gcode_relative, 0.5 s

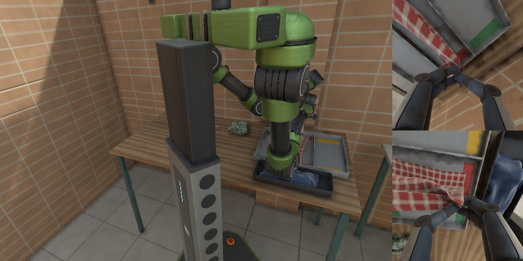R 497 31 161, 0 0 -100, -63 -78 0, 0, tips 0 -5 142, 12 6 144, -12 6 144. L 698 188 187, 3 -1 -100, 19 98 0, 0, tips 0 4 141, 12 -7 144, -12 -7 144. Base. Camera -382 -661 771, 36 81 -47, 89 -45 -8

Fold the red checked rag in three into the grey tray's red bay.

T1 G91 G1 X-15.3 Y19.5 Z-24.5 A0.0 B0.0 C0.0 S0.6
T2 G91 G1 X-15.8 Y19.1 Z-24.3 A0.2 B0.6 C-0.4 S0.0
